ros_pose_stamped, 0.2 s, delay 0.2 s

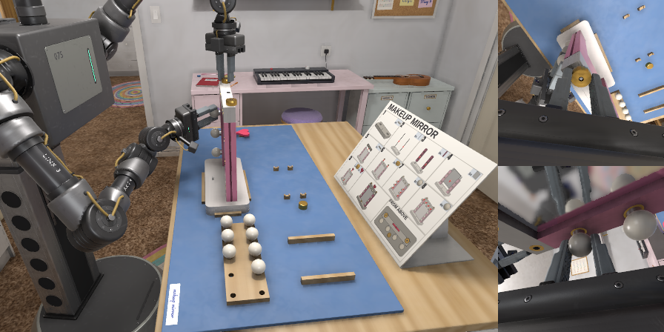R 468 108 1022, 70 70 15, -5 25 -97, 28. L 511 117 1135, 0 -1 -100, 87 -49 0, 25. Base. Camera 672 -888 1386, -8 87 -48, 100 9 0
right_pose: {position: {x: 0.4682, y: 0.1085, z: 1.0218}, orientation: {x: -0.573, y: 0.312, z: -0.210, w: 0.728}}
right_gripper: {position: 0.0280}
left_pose: {position: {x: 0.5115, y: 0.1169, z: 1.1352}, orientation: {x: 0.862, y: 0.506, z: -0.001, w: 0.003}}
left_gripper: {position: 0.0253}
base: {forward: 0.0000, left: 0.0000, turn_left: 0.000}

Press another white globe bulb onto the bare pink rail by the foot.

right_pose: {position: {x: 0.4540, y: 0.1051, z: 1.0211}, orientation: {x: -0.573, y: 0.312, z: -0.211, w: 0.728}}
right_gripper: {position: 0.0518}
left_pose: {position: {x: 0.5121, y: 0.1172, z: 1.1345}, orientation: {x: 0.862, y: 0.506, z: -0.001, w: 0.003}}
left_gripper: {position: 0.0003}
base: {forward: -0.0001, left: 0.0000, turn_left: 0.000}
